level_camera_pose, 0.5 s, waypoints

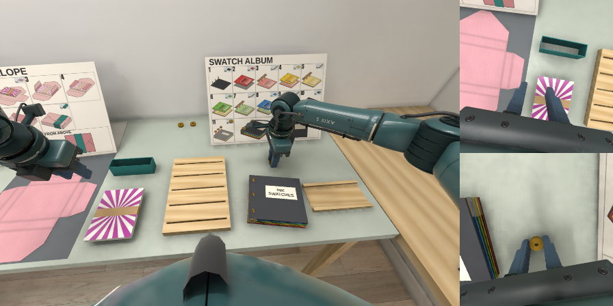R 145 476 439, 0 100 0, -8 0 100, 23. L -362 356 286, -3 95 31, 100 2 4, 34. Base. Head -5 45. Camera 490, 0 71 71, 100 0 0
R536619360500600500492500600023 L409589321497595531600502504034 B500500500 E500500

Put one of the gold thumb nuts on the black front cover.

R535609358500600500471500596000
